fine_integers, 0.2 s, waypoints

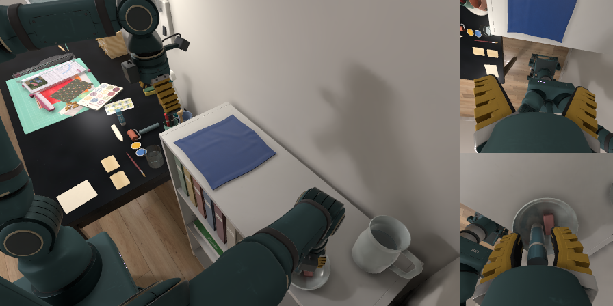R 518 -241 60, 0 0 -100, 71 -71 0, 45. L 433 170 292, 0 0 -100, 0 -100 0, 87. Camera 250 -358 689, 39 55 -74, 80 -60 -2
51794,-24066,5955,-28985,-12034,-29,4548,43272,17037,29205,31414,-58,5,8697

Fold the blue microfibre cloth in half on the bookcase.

51789,-23729,10808,-29058,-12057,13,4408,44295,18601,26142,31293,-3568,147,4865
